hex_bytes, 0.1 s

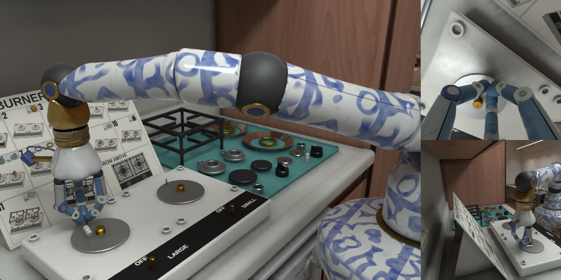R -247 397 639, 0 100 0, 58 0 81, 0, tips 0 -10 146, 1 0 141, -6 5 145. Base. Camera 472, -1 36 93, 100 2 0

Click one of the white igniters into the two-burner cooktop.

7FF8017BE800800800FFF8007CE8188358198287CE825824800800800
